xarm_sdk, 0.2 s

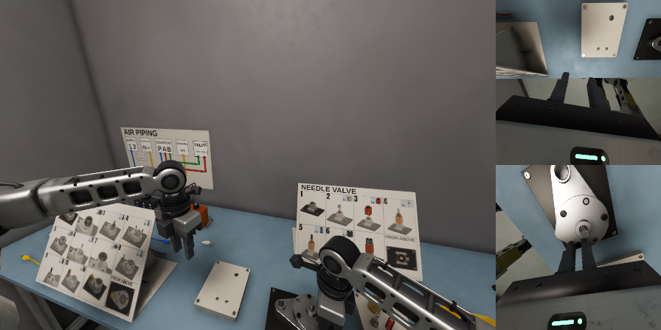R 436 12 70, 0 0 -100, 100 7 0, 13. L 328 357 213, 0 0 -100, 0 -100 0, 35. Base. Camera 121 46 563, 82 47 -33, 49 -87 0
right.set_servo_cartesian([436.4, 11.5, 70.4, 179.9, 0.0, 93.8])
right.set_gripper_position(97)
left.set_servo_cartesian([328.2, 357.1, 212.7, 179.8, -0.1, 0.0])
left.set_gripper_position(273)
base.move(0.0, 0.0, 0.0)

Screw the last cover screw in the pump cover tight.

right.set_servo_cartesian([435.7, 11.2, 69.8, 180.0, 0.0, 122.1])
left.set_servo_cartesian([328.2, 357.1, 212.8, 179.7, -0.1, 0.0])
left.set_gripper_position(269)
base.move(0.1, 0.0, 0.0)
